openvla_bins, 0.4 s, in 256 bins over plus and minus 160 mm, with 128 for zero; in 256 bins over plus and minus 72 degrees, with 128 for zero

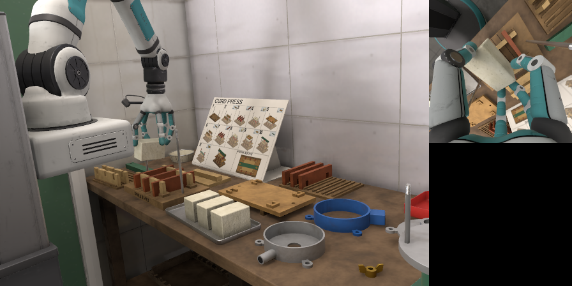R -186 -12 1253, -1 98 21, 83 -11 54, 70, tips 0 -75 149, 41 -13 147, 12 22 151, -15 25 152, -111 -36 130. Base. Camera 423, -9 -97 -21

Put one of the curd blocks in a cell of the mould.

139 152 164 129 128 128 89 128 128 128 128 128 128 128 128 128 128 128 128 128 128 128 128 128 128
